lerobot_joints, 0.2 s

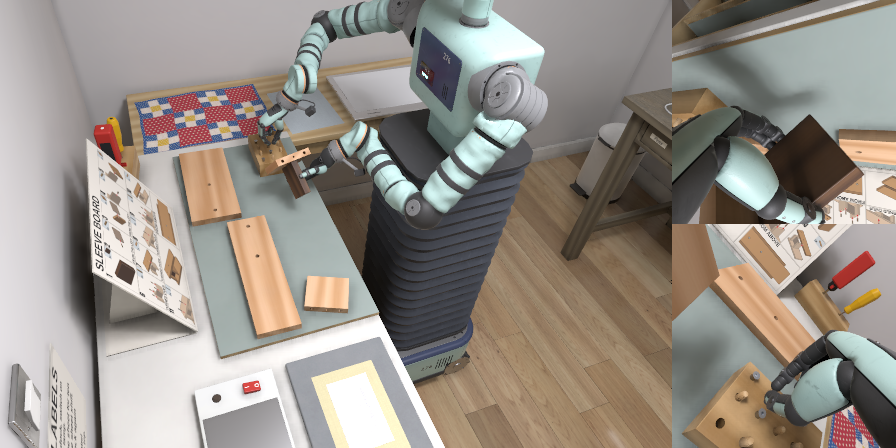R joints 36 59 -53 121 53 -87 94, 437 -217 971, 0 0 -100, 100 -2 0, 0, tips 14 32 102, 14 46 103, 5 37 61. L joints 35 8 -72 100 6 -100 -24, 416 -43 965, 95 32 -6, -17 64 75, 64, tips 12 2 104, 17 -74 105, 3 -75 105. Torso joints 370. Base. Camera 746 980 1867, -29 -65 -70, -93 36 5
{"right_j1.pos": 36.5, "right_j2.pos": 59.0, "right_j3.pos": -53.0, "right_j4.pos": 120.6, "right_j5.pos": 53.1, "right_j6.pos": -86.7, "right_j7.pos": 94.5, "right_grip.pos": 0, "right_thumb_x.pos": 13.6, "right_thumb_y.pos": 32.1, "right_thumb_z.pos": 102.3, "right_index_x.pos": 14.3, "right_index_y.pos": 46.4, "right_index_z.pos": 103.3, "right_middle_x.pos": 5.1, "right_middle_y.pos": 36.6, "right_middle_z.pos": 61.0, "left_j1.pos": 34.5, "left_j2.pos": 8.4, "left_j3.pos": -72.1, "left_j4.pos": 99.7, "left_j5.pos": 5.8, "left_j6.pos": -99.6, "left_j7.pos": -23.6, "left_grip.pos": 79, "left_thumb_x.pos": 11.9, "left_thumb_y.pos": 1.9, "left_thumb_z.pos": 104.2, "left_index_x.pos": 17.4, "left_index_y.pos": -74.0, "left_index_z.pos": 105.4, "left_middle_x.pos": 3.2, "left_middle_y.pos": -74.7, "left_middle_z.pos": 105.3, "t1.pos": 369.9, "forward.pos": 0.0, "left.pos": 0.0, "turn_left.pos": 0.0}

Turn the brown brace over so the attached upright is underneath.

{"right_j1.pos": 36.0, "right_j2.pos": 58.2, "right_j3.pos": -53.4, "right_j4.pos": 120.0, "right_j5.pos": 51.9, "right_j6.pos": -86.3, "right_j7.pos": 94.5, "right_grip.pos": 7, "right_thumb_x.pos": 12.8, "right_thumb_y.pos": 25.0, "right_thumb_z.pos": 104.9, "right_index_x.pos": 12.6, "right_index_y.pos": 54.1, "right_index_z.pos": 105.7, "right_middle_x.pos": 5.1, "right_middle_y.pos": 36.6, "right_middle_z.pos": 61.3, "left_j1.pos": 35.3, "left_j2.pos": 7.2, "left_j3.pos": -71.5, "left_j4.pos": 99.0, "left_j5.pos": 11.3, "left_j6.pos": -106.0, "left_j7.pos": -28.5, "left_grip.pos": 61, "left_thumb_x.pos": 14.1, "left_thumb_y.pos": -37.1, "left_thumb_z.pos": 100.1, "left_index_x.pos": 17.2, "left_index_y.pos": -47.9, "left_index_z.pos": 101.6, "left_middle_x.pos": 3.9, "left_middle_y.pos": -60.5, "left_middle_z.pos": 102.5, "t1.pos": 369.5, "forward.pos": 0.1, "left.pos": 0.0, "turn_left.pos": 0.0}
